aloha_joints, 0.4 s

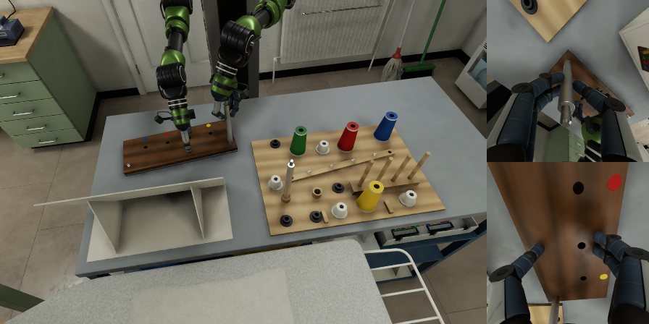R joints 11 -5 88 10 -44 164, 485 -284 38, 0 0 -100, -100 -1 0, 73, tips 0 -45 145, 12 45 146, -12 45 146. L joints -37 19 79 11 -60 164, 528 -137 169, -1 0 -100, 63 -78 0, 11, tips 0 15 145, 12 -13 146, -12 -13 147. Torso joints 838. Base. Camera 1207 -209 813, -59 10 -80, 21 98 -4
[-0.642, 0.337, 1.384, 0.187, -1.047, 2.859, 0.09, 0.000, 0.015, 0.145, 0.012, -0.013, 0.146, -0.012, -0.013, 0.147, 0.187, -0.088, 1.530, 0.177, -0.763, 2.864, 0.58, 0.000, -0.045, 0.145, 0.012, 0.045, 0.146, -0.012, 0.045, 0.146, 0.838, 0.000, 0.000, 0.000]

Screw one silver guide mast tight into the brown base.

[-0.585, 0.392, 1.300, 0.523, -1.228, 2.260, 0.00, 0.000, 0.005, 0.141, 0.012, -0.004, 0.143, -0.012, -0.003, 0.143, 0.186, -0.090, 1.516, 0.179, -0.745, 2.861, 0.58, 0.000, -0.045, 0.146, 0.012, 0.044, 0.146, -0.012, 0.044, 0.146, 0.837, 0.000, 0.000, 0.000]
